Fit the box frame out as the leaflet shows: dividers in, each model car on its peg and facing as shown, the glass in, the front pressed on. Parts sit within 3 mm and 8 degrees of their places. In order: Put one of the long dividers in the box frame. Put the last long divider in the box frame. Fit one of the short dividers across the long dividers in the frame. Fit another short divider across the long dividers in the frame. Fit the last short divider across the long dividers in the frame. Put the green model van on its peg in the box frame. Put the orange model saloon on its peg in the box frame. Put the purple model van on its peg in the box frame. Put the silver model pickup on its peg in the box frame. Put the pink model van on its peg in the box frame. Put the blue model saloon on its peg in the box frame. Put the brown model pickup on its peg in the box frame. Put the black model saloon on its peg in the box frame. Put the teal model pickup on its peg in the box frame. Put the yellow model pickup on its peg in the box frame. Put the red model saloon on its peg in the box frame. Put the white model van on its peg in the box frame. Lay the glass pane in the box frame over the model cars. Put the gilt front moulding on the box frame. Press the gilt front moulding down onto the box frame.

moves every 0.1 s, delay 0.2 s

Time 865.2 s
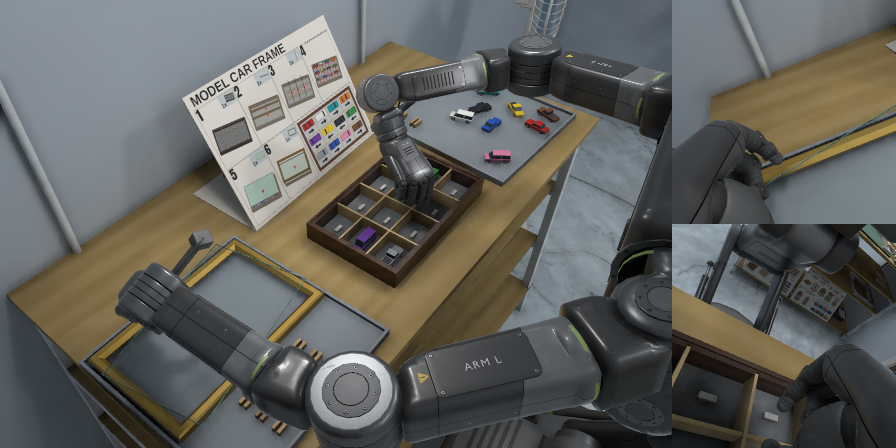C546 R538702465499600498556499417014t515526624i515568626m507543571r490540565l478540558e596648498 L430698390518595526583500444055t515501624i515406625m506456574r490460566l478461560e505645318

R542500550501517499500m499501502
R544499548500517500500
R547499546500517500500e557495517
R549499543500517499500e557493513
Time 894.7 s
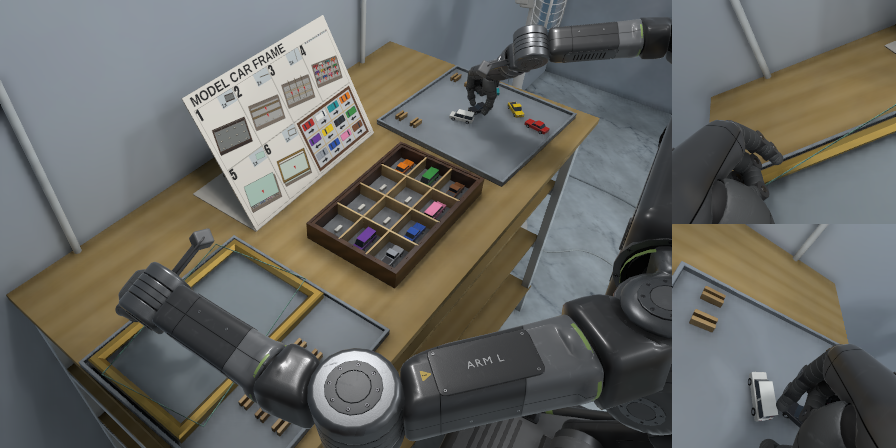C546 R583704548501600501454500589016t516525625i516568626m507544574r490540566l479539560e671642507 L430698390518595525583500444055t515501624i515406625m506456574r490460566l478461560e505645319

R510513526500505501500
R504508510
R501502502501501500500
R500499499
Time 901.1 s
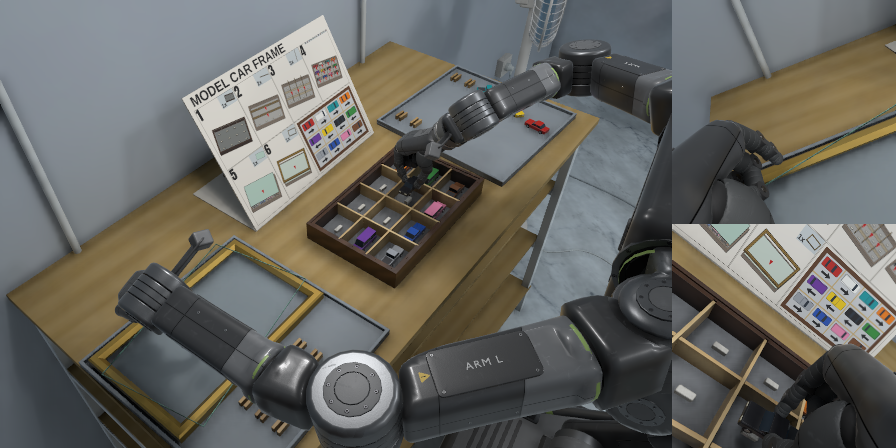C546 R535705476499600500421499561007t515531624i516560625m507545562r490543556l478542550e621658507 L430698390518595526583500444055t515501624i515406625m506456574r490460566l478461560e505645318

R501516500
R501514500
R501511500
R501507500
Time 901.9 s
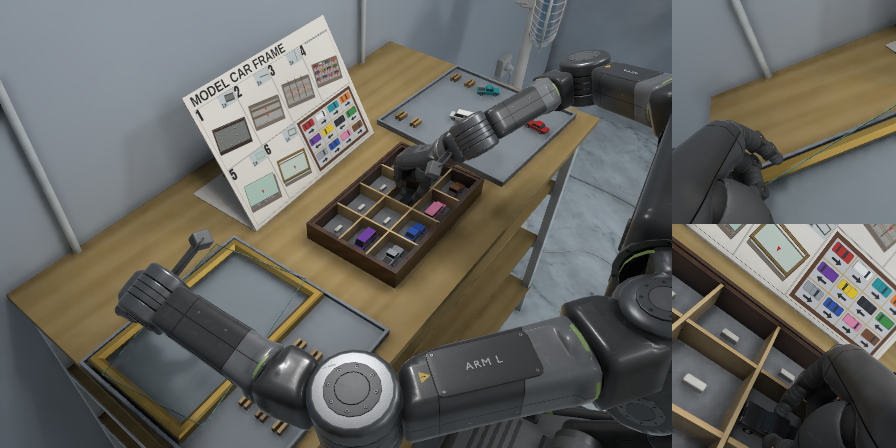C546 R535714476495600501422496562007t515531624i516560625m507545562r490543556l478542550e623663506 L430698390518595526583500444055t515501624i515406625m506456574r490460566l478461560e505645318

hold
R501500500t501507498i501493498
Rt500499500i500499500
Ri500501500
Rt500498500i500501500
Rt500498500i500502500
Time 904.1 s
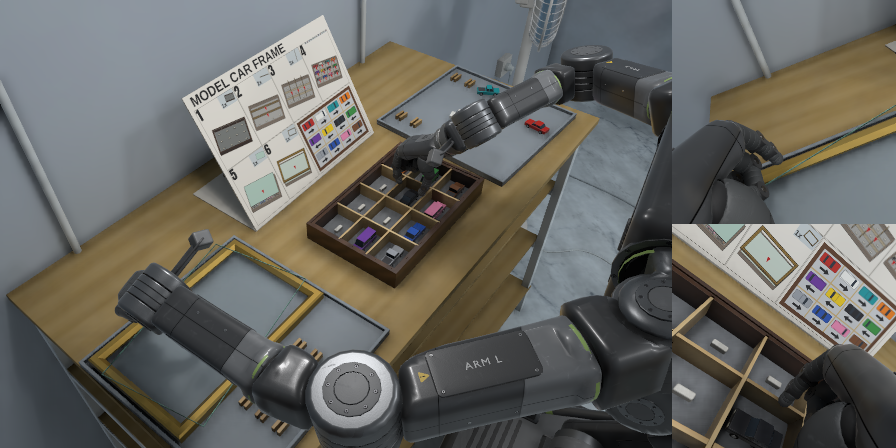C546 R536705479495600501424496564029t515515625i514574627m507545562r490543556l478542550e624659507 L430698390518595526583500444055t515501624i515406625m506456574r490460566l478461560e505645318

R532496553499523499500t500509499i501495499r500499505l500498504e533491508
R534499557499524499500t500506499m499500506r500499503l501499506e532492506
R534499558500525499500m499501504r500501505l501499505e532492505
R534499557500525499500t500501500r500499505e527491503
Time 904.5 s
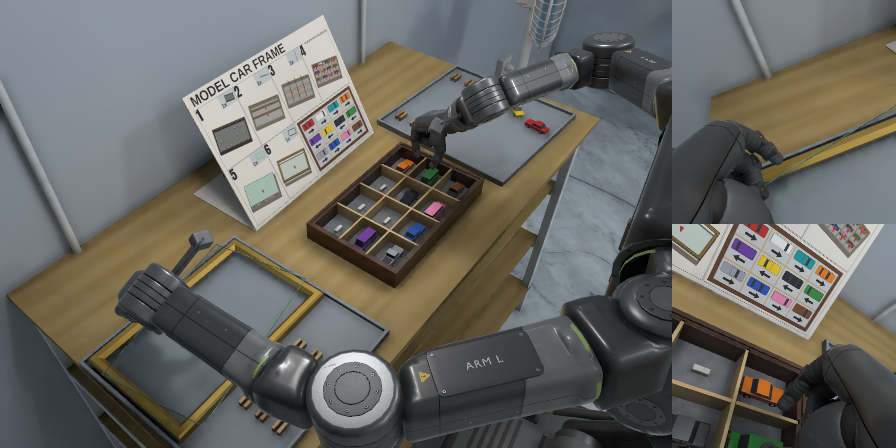C546 R548702498497600501445497583017t515525624i515569626m507544569r490541560l478540555e636655510 L430698390518595526583500444055t515501624i515406625m506456574r490460566l478461560e505645318

R534498557500525499500m500500502r500499505l500500502
R534499557499524499500m500500502r500500502
R534499557499524499500r500500501l500500501
R534499557500524499500m500500502
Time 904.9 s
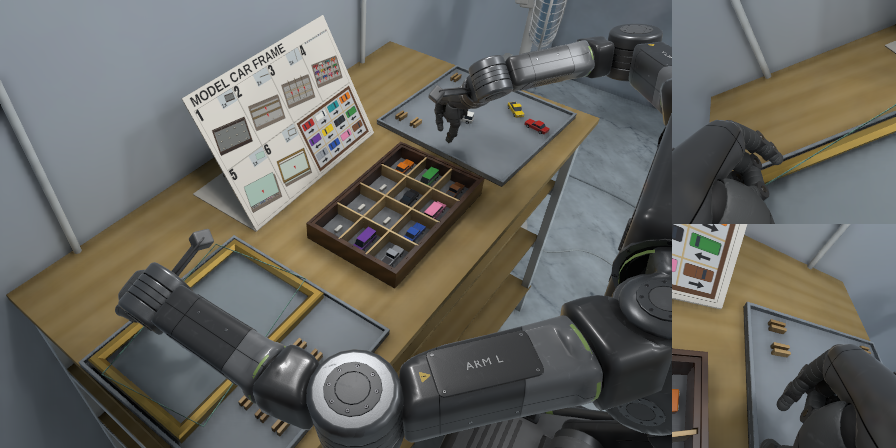C546 R561702521498600501476499597016t515526624i515569626m506544572r490540566l478539559e646651511 L430698390518595526583500444055t515501624i515406625m506456574r490460566l478461560e505645318

R534499557500523499500
R534499557500518499500m500499501e512491500
R534499557500511500500
R535499557500506500500
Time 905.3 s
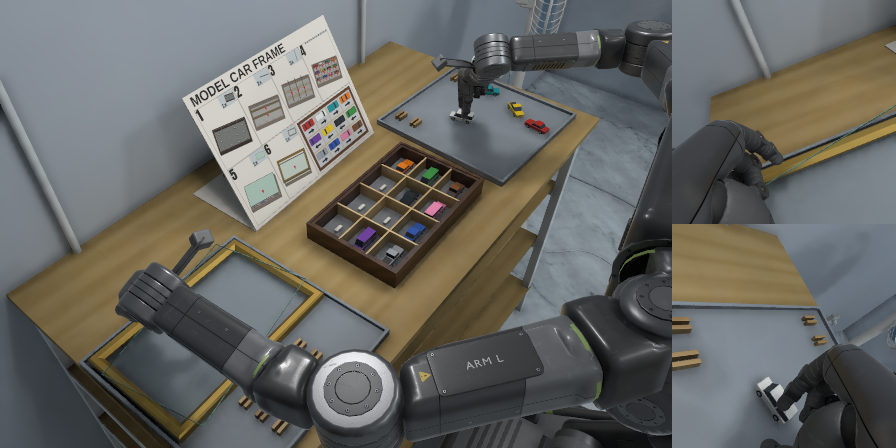C546 R574702544500600500506500600016t515526624i515568626m506544574r490540566l479539559e652649511 L430698390518595526583500444055t515501624i515406625m506456574r490460566l478461560e505645318

R535499557
R534504555
R533512554
R527516544
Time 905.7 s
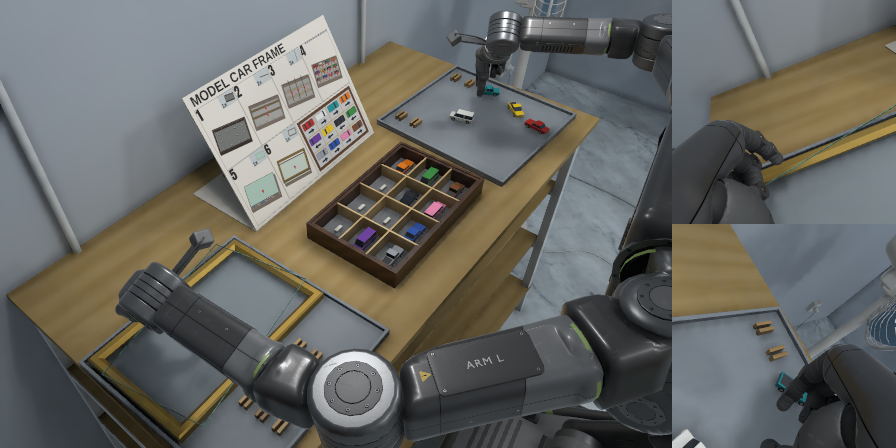C546 R588703567500600499512501599015t515526624i515568626m506543574r490540566l479539559e658647510 L430698390518595526583500444055t515501624i515406625m506456574r490460566l478461560e505645318

R518515530
R509510515
R503504505
hold
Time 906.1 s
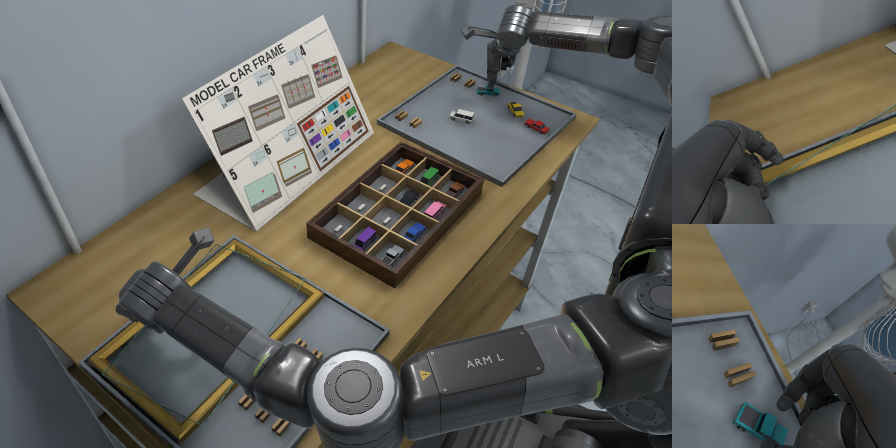C546 R596709581500600499512501599015t515526624i515568626m506543574r490540566l479539559e658648510 L430698391518595525583500444055t515501624i515406625m506456574r490460566l478461560e505645318

hold
hold
hold
R500499498
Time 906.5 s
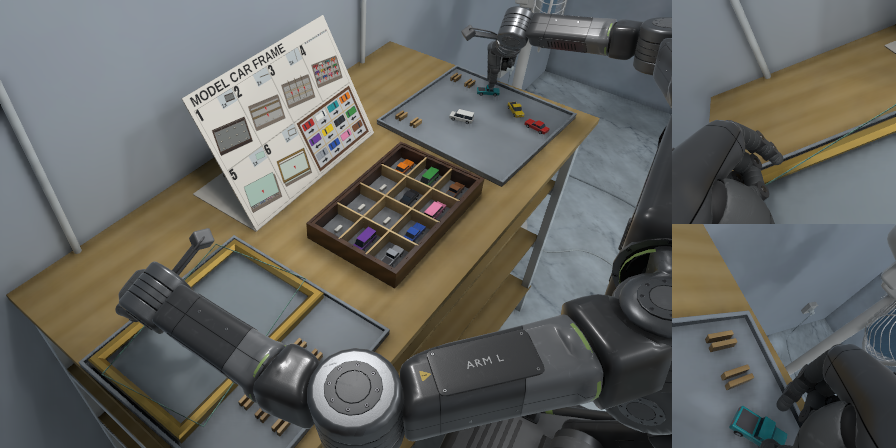C546 R596709581500600500512500599015t515526624i515568626m506543574r490540566l479539559e658648510 L430698391518595525583500444055t515501624i515406625m506456574r490460566l478461560e505645318

R499499497
hold
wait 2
R500502499
R501506499
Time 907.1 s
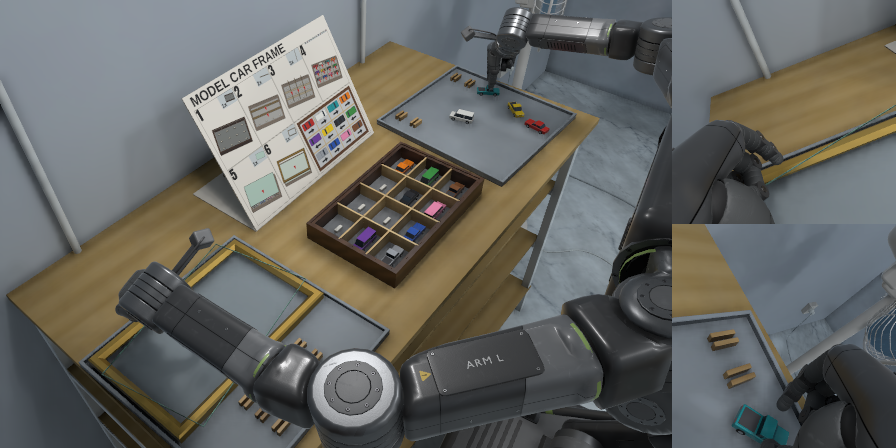C546 R596710581500600500512500599015t515526624i515568626m506543574r490540566l479539559e658648510 L430698390518595525583500444055t515501624i515406625m506456574r490460566l478461560e505645318

R501508499
R501507499
R500503499
hold
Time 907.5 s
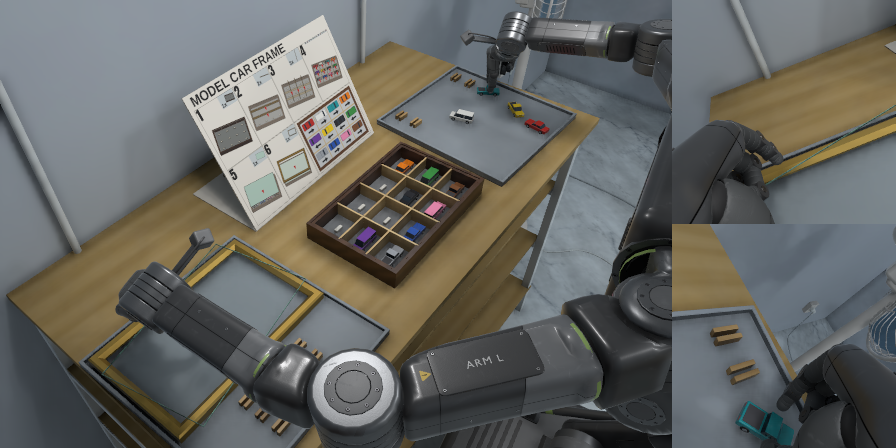C546 R596713581500600500511500599015t515526624i515568626m506543574r490540566l479539559e657649510 L430698391518595525583500444055t515501624i515406625m506456574r490460566l478461560e505645318

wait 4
R501498500
hold
hold
hold
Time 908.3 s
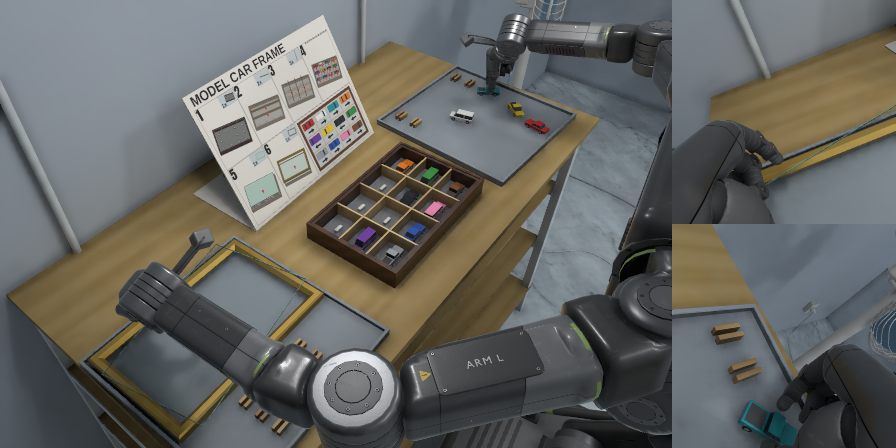C546 R596713581500600500512500599015t515526624i515568626m506543574r490540566l479539559e657650510 L430698391518595525583500444055t515501624i515406625m506456574r490460566l478461560e505645318

R500499499t500505500i500495500
hold
R500500499i500495500
R501500499t500504500i500495500
R501500499t500499500i500498500
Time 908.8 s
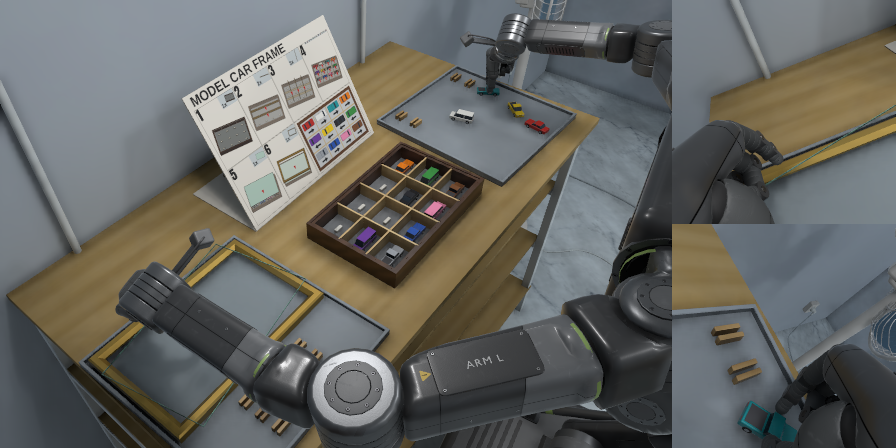C546 R596713581500600500512500599009t515530624i516564626m506543574r490540566l479539559e657650510 L430698390518595525583500444055t515501624i515406625m506456574r490460566l478461560e505645318

R501500499t500505499i500494498m500500499r500500499
Rt501510497i502489496m500500497r500500497l501500498
R500497499t501514495i502487495
R500492499i502489496m500500497r500500497l501501497
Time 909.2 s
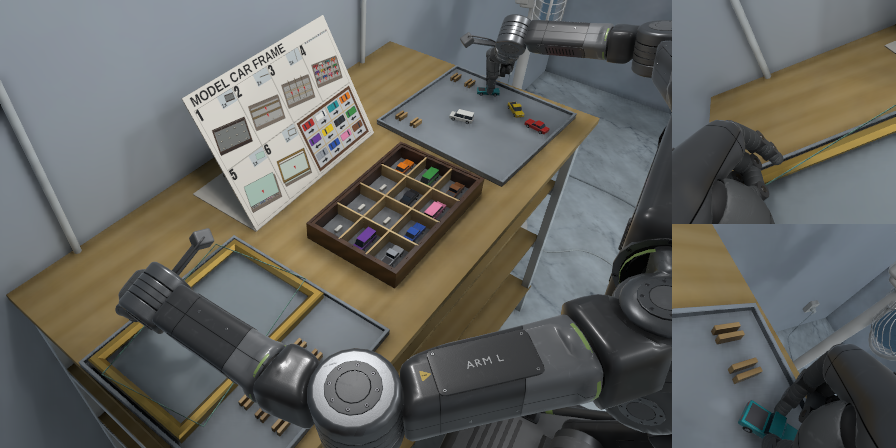C546 R596714581500600500512500599006t515531624i516561625m506543573r490540565l479539559e657650510 L430698391518595525583500444055t515501624i515406625m506456574r490460566l478461560e505645318

R500485498t501514496i502488496m500500497r500500497
R500477497m500500497r500500497l501500498
R496471493m500500497r500500497l500500498
R487475482m500500497r500500497l500500498e500492501
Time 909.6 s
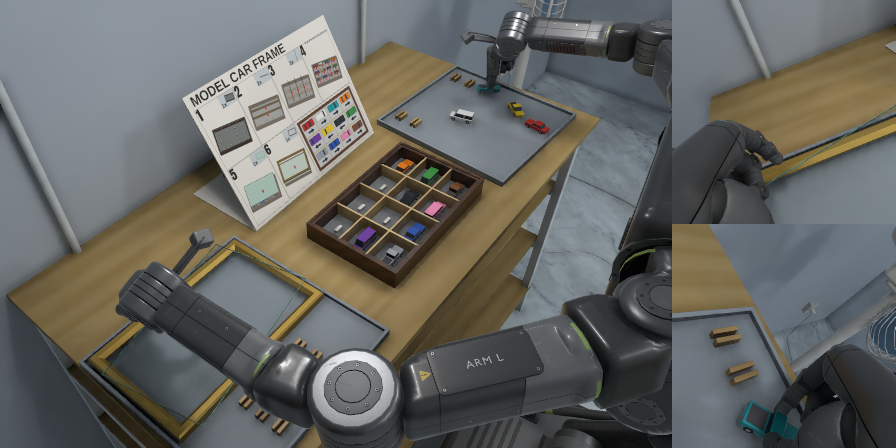C546 R596711581500600500512500599005t515532624i516561625m506544569r490540562l479540556e658649510 L430698391518595525583500444055t515501624i515406625m506456574r490460566l478461560e505645318

R476483469e494496502
R467491457m500500497r500501498l500501498e490500502
R462496450e485505502
R460499447e480507502
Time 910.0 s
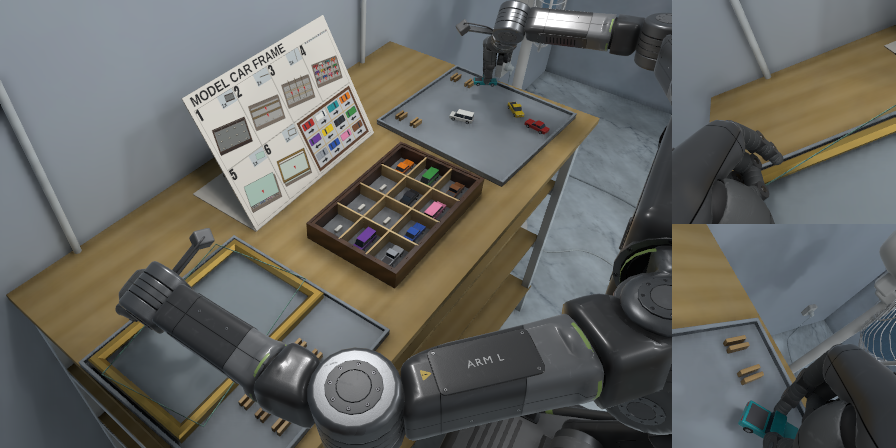C546 R588702570500600500512500599005t515532624i516561625m506544566r490540558l479540553e657647511 L430698390518595525583500444055t515501624i515406625m506456574r490460566l478461560e505645319

R460499448500498500500t502513496m500501498r499501498l500501499e476507502
R460499447500493500500
R460498447500488500500
R461499447499482500500r500502499l500501499
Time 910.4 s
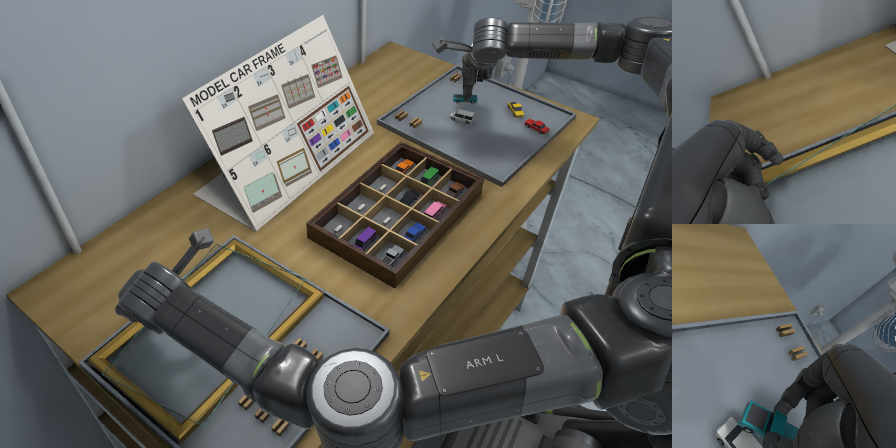C546 R574702552500600501510499600006t515532624i516561625m506544563r490541557l478541552e651649511 L430698390518595525583500444055t515501624i515406625m506456574r490460566l478461560e505645319

R460499447499478500500
R460499447499476500500e477504499
R460499448500475500500e474504498
R460499448500475500500e472505497
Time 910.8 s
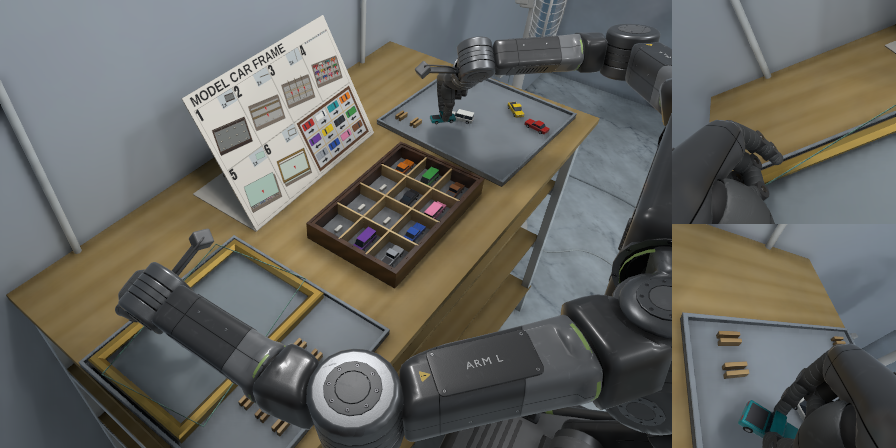C546 R557702531500600500484500599006t515532624i516561625m506545563r490543556l478542551e642652511 L430698390518595525583500444055t515501624i515406625m506456574r490460566l478461560e505645318

R461499448500475500500e471506496
R461498448500475500500e470505495
R461499447500475500500e468505493
R462500449499476501500e467506491
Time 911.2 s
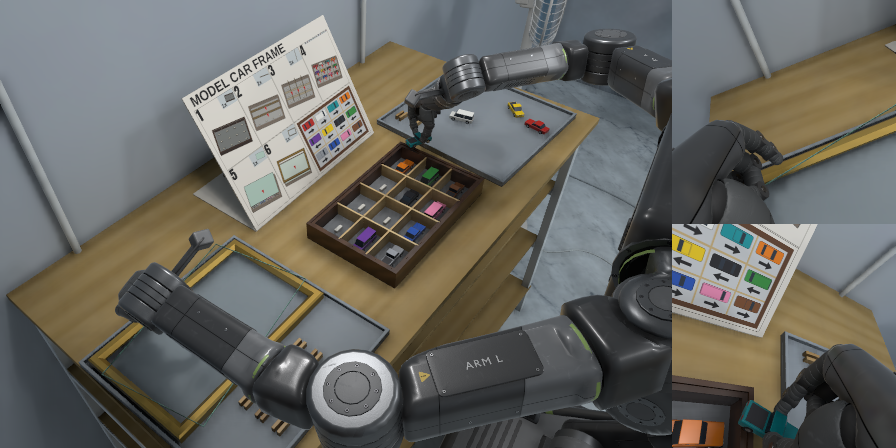C546 R539702508500600501448500585006t515532624i516561625m506545563r490543556l478542551e629654510 L430698390518595526583500444055t515501624i515406625m506456574r490460566l478461560e505645318

R464502452499478501500e468506490
R472503462500482501500
R481502474500487500500
R491501488
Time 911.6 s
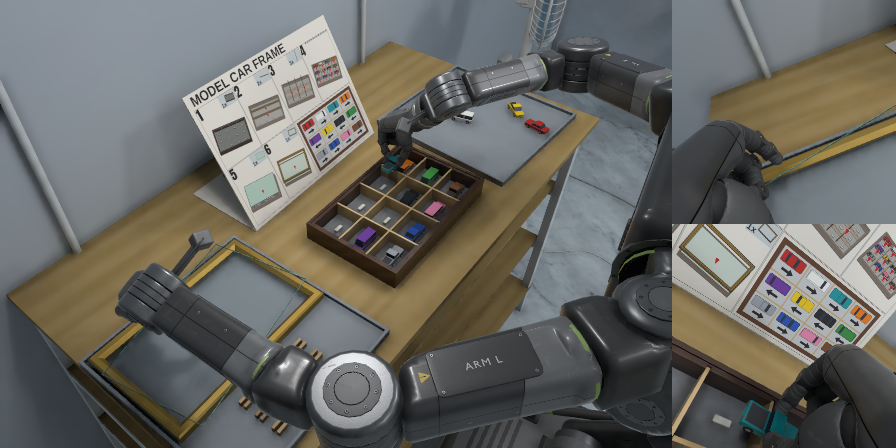C546 R525703489500600500425500566006t515532624i516561625m506545563r490543556l478542551e616656506 L430698390518595526583500444055t515501624i515406625m506456574r490460566l478461560e505645318

hold
R501499500500500501500
hold
hold
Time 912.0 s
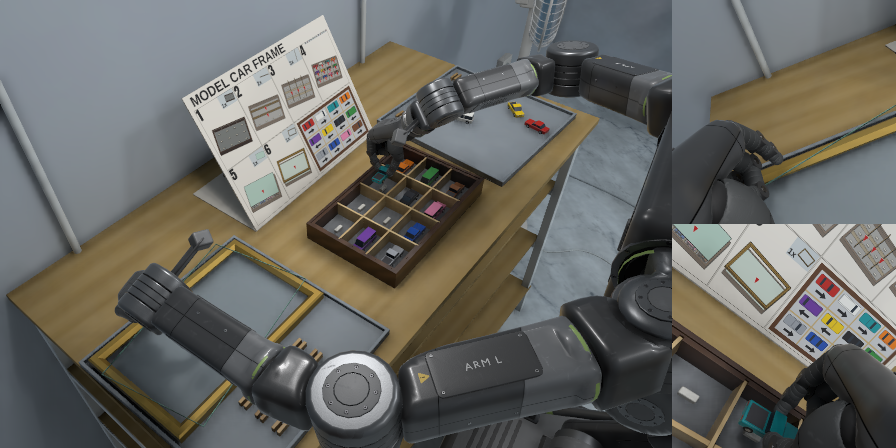C546 R522704486500600500421500562006t515532624i516561625m506545563r490543556l478542551e614657505 L430698390518595526583500444055t515501624i515406625m506456574r490460566l478461560e505645318

R503506501500502501500
R503512502501503502500
R503517502
R502516501501501501500
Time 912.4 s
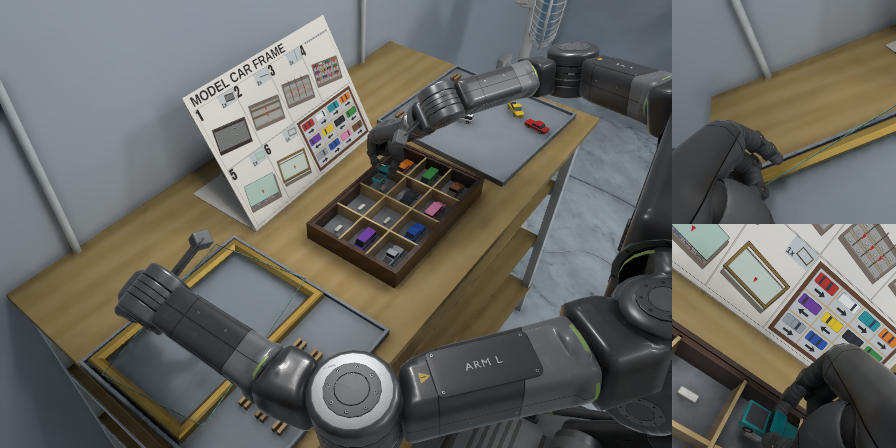C546 R522705486499600500422499563006t515532624i516561625m506545563r490543556l478542551e614657505 L430698390518595526583500444055t515501624i515406625m506456574r490460566l478461560e505645318

R501514500
R501510500
R501507500
R501505500
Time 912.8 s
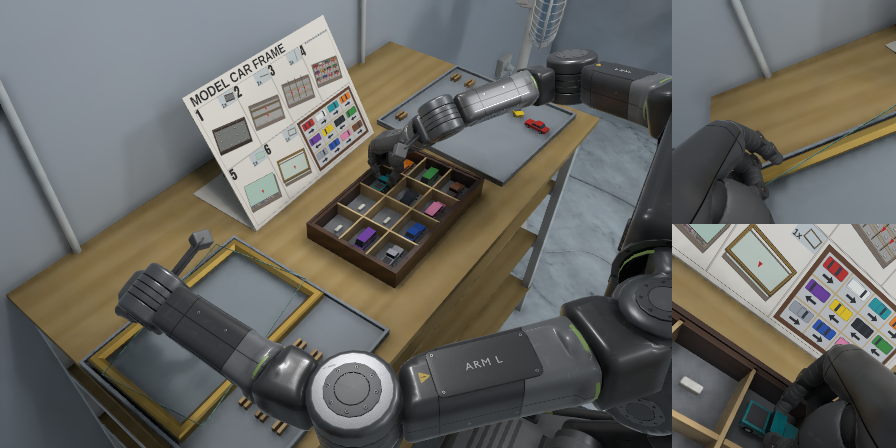C546 R522712486498600502423498564006t515532624i516561625m506545563r490543556l478542551e615661504 L430698390518595526583500444055t515501624i515406625m506456574r490460566l478461560e505645318

R501503500
hold
hold
Rt502510497i501491497
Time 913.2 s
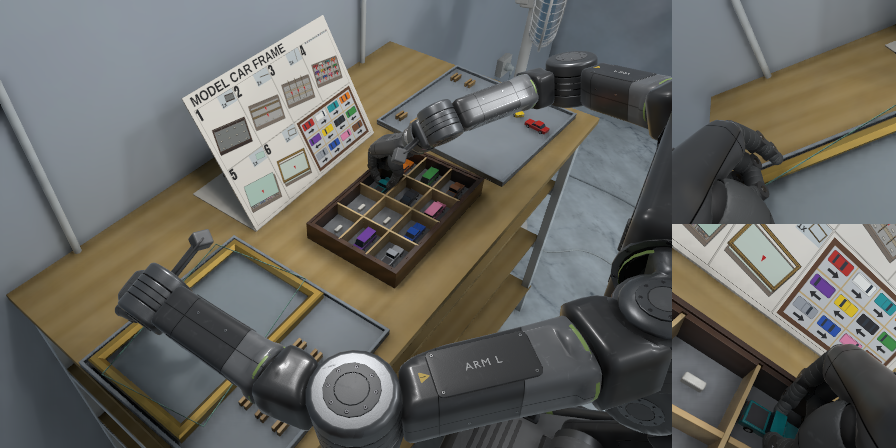C546 R522714486498600502423497564007t515531624i516561625m506545563r490543556l478542551e615662504 L430698390518595526583500444055t515501624i515406625m506456574r490460566l478461560e505645318

R501500500t500503499i500497499
Rt500499500i500501500
R501499500t500499500i500501500
Rt500498500i500502500
R501497500t500497500i500503500
R501492500t500495500i500504500
R501485501i500505500
R502476503t500495500i500505500e500487504
R505472507500499500500t500499500m500499503r500499502l500499501e504483506
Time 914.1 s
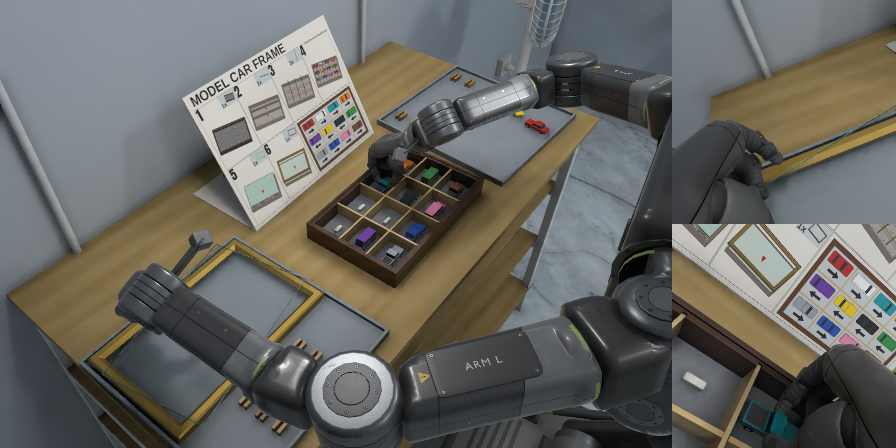C546 R522712486498600502423498564011t515528624i516564625m506545563r490543556l478542551e615661504 L430698390518595526583500444055t515501624i515406625m506456574r490460566l478461560e505645318

R513477519500495500500i499501500m500499506r500496504l501498505
R522485532500491500500t500500501r500499505l500499503
R531493544500489500500m500500506r500499503l501498505
R537497550499487500500m500500502r500501504l500500503
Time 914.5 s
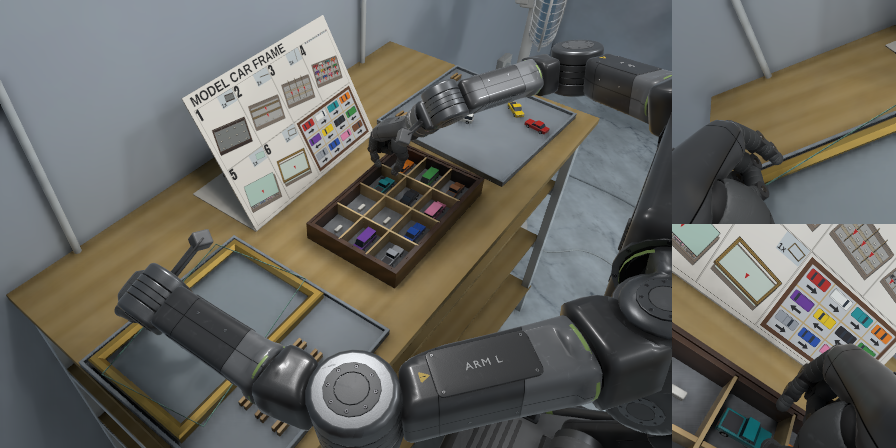C546 R525703491498600502420497560014t515526624i516568625m506544567r490541559l478541554e622655508 L430698390518595526583500444055t515501624i515406625m506456574r490460566l478461560e505645318

R541499551499486499500m500500502r500500504
R542499550500486500500m500500502l500500502
R544499548500486500500r500500502
R546499546500486500500m500500502r500500502
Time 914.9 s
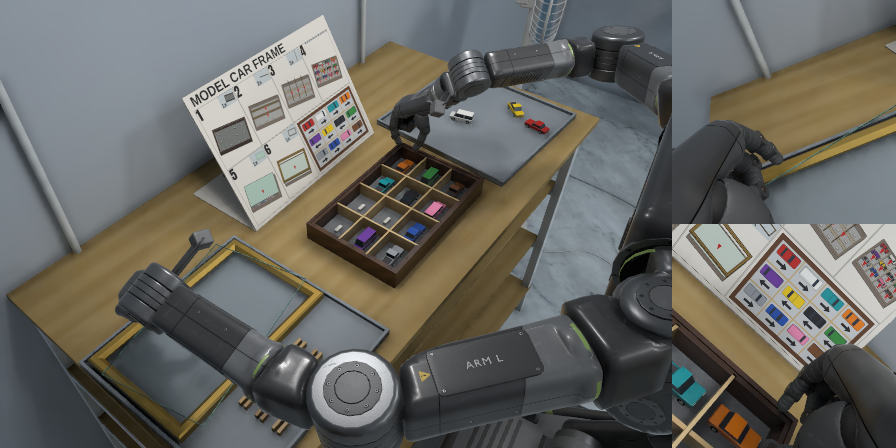C546 R538702508499600501412498547015t515526625i515568625m507543570r490541563l478540557e638652511 L430698390518595526583500444055t515501624i515406625m506456574r490460566l478461560e505645318

R547499544500486500500m500500502l501500501
R549499543500486500500r500499501
R550499540500486499500l501499501
R552499538500486499500
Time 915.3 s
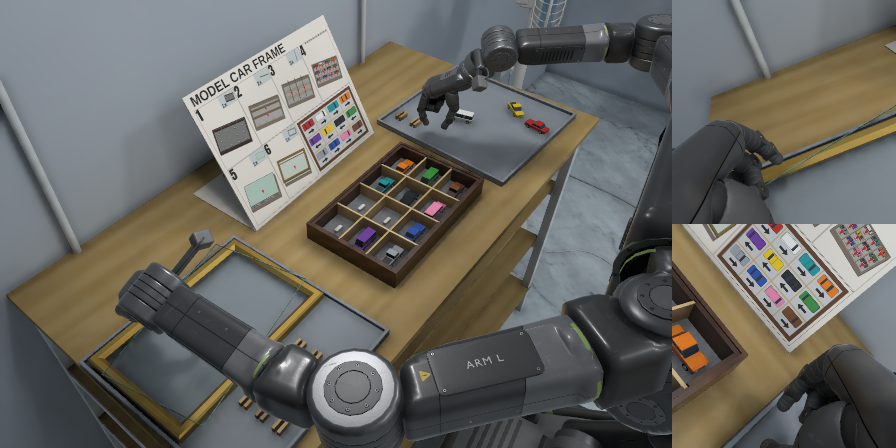C546 R558702529498600501404498527015t515526625i515568625m507543573r490541566l479540559e661645510 L430698390518595526583500444055t515501624i515406625m506456574r490460566l478461560e505645319

R554498536500486500500
R555499534500486500500
R556500531500485499500
R557502529500485499500
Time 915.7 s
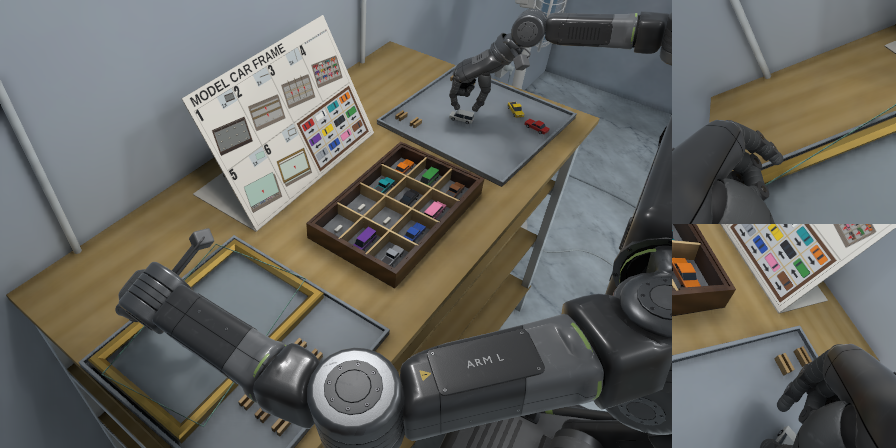C546 R576702543499600500401499511015t515526625i515568625m507543574r490540566l479539560e669642508 L430698390518595525583500444055t515501624i515406625m506456574r490460566l478461560e505645319

R555508525500486500500
R552515522500487500500
R539516515500490499500
R524513508501494499500
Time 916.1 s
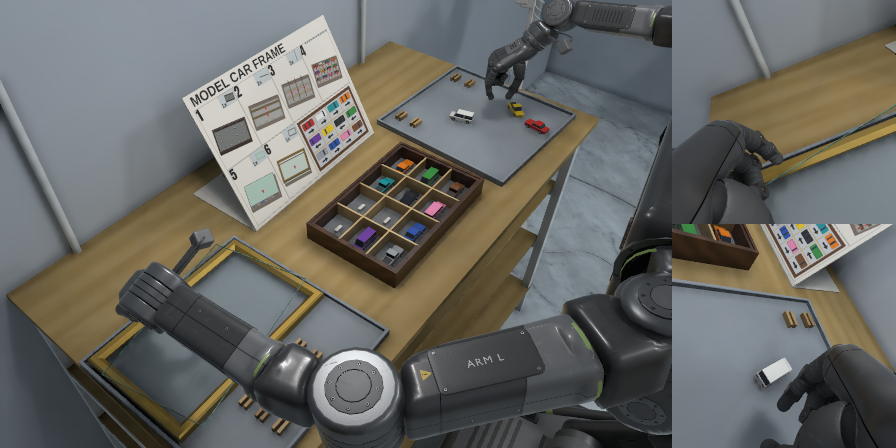C546 R601704556499600500401499490015t515526625i515568625m507543574r490540566l479539560e675640506 L430698391518595525583500444055t515501624i515406625m506456574r490460566l478461560e505645319

R510507502
hold
R501498499500500500500
hold
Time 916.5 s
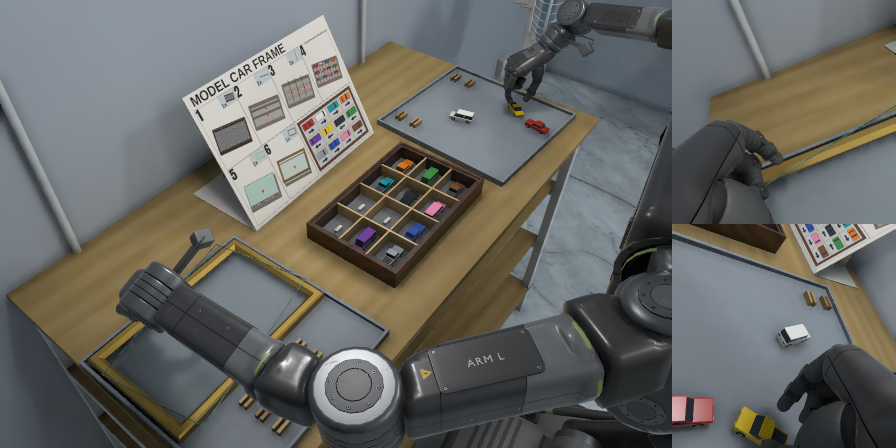C546 R610709559500600500402500482015t515526625i515568625m507543574r490540566l479539560e675641506 L430698391518595525583500444055t515501624i515406625m506456574r490460566l478461560e505645319

hold
R500503499
R500507499
R500508499
R500507499
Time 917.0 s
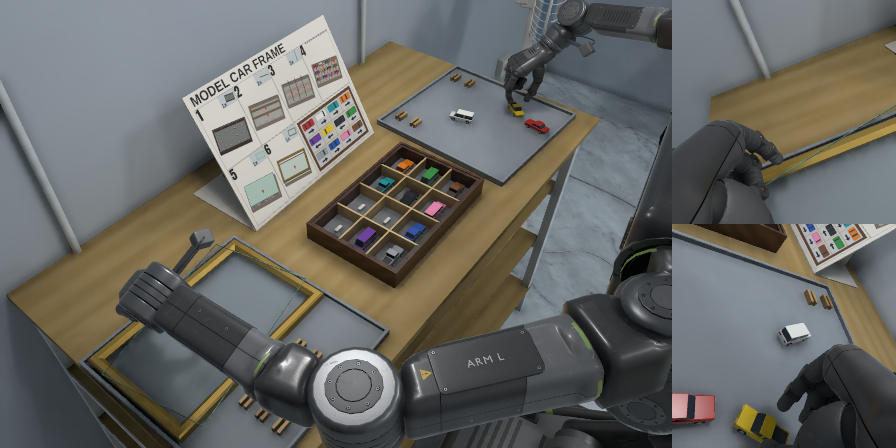C546 R610710559500600500402500482015t515526625i515568625m507543574r490540566l479539560e674642506 L430698391518595525583500444055t515501624i515406625m506456574r490460566l478461560e505645319

hold
hold
hold
R500499498t500504500
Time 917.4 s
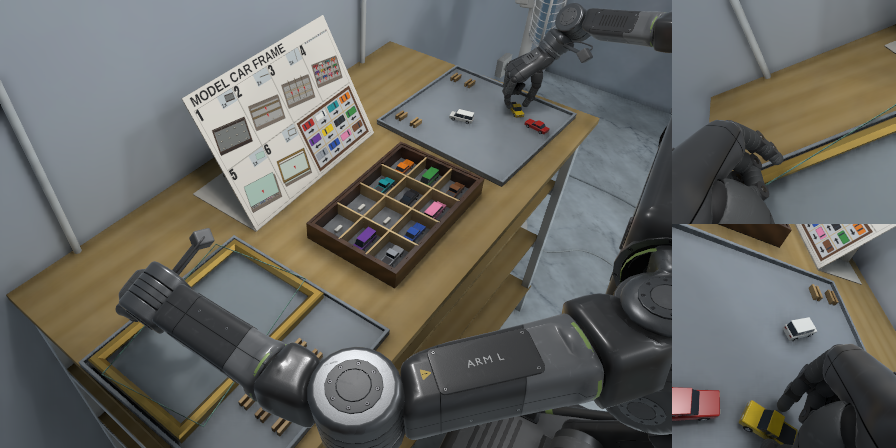C546 R610713559500600500402500482015t515526625i515568625m507543574r490540566l479539560e674642506 L430698391518595525583500444055t515501624i515406625m506456574r490460566l478461560e505645319

R500500499t500506500i500497501
hold
R501500499t500505500i500496500
Rt500501500i500496500
Rt500505498i500494498
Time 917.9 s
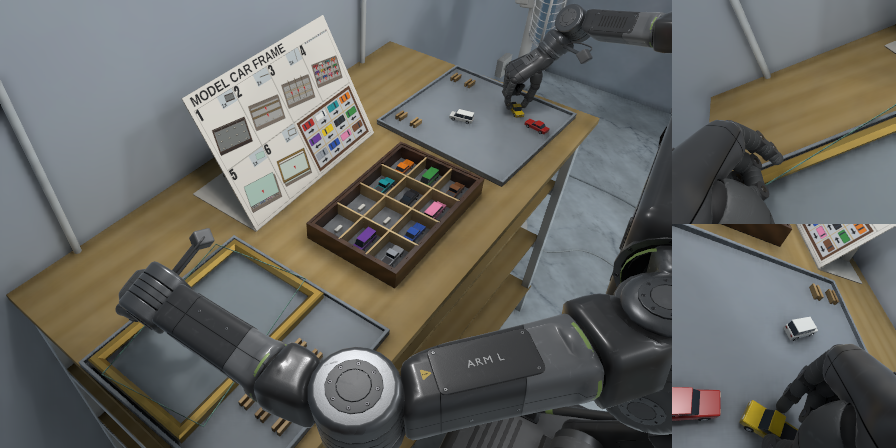C546 R610714560500600500402500482009t515530625i515566626m507543574r490540566l479539560e674642506 L430698391518595525583500444055t515501624i515406625m506456574r490460566l478461560e505645319

Rt501510497i502489497m500500498r500500497l500500498
R500497499t501515495i502486495m500500497
R500492499m500500497r500500497l501500497
R500484498m500500497r500500497l501501497
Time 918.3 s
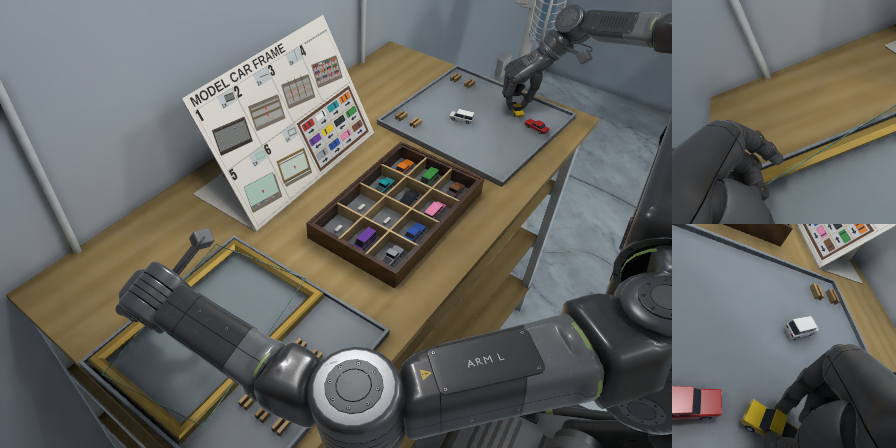C546 R610714559500600500402500482005t515533624i516562625m507543573r490540565l479539558e674642506 L430698391518595525583500444055t515501624i515406625m506456574r490460566l478461560e505645319

R498475497m500500497r500500497
R492471496500501500500m500500497r500500497l500500498
R476476491500504500500m500500497r500500497l500500498
R460485484500507500500
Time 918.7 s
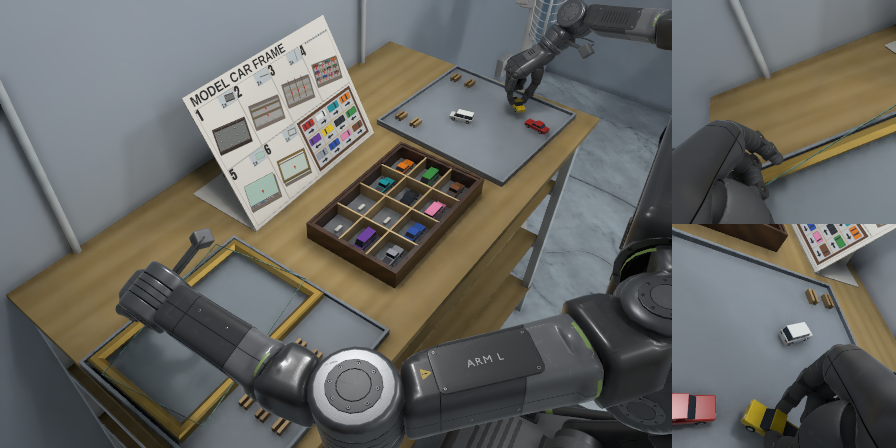C546 R609707559500600500402500482004t515533624i515562625m507544569r490540561l479540555e675640505 L430698391518595525583500444055t515501624i515406625m506456574r490460566l478461560e505645319

R446492477500510500500m500500497r500501497l500501498
R441496473500512500500
R439498469500512500500
R441498466500512500500m500501498r499501499l500501499
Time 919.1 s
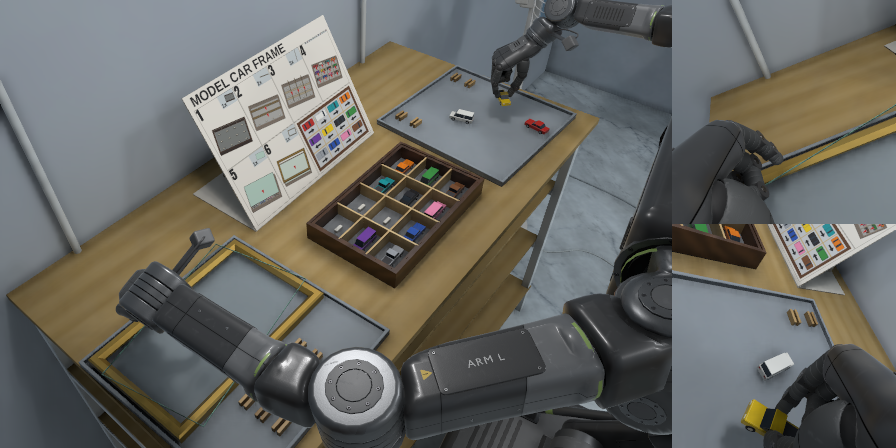C546 R593702553500600500400500493004t515533624i515562625m507544565r491540558l479540553e672642507 L430698391518595525583500444055t515501624i515406625m506456574r490460566l478461560e505645319

R443498462500512501500
R446498459500512501500e476507506
R448498455500512501500r500502499l500501499
R451498453501512500500
